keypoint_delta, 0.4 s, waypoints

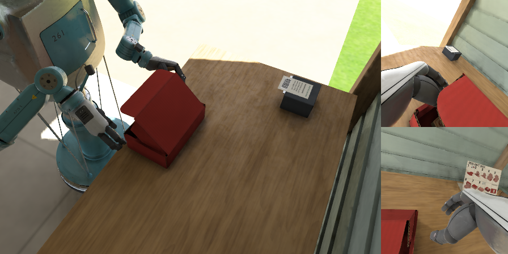R -212 712 486, 40 90 17, 48 -5 -88, 53, tips 15 13 125, 21 81 125, 4 81 125. L -49 787 737, 42 41 -81, -82 -19 -53, 3, tips 16 -42 123, 21 -59 125, 4 -61 124. Base. Camera 1689, 0 81 58, 100 0 0

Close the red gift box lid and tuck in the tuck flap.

R548455583456529428491498462t500500500i500499501m500500500 L501501500501501502494500497t501492497i499511496m500501500 B500500500
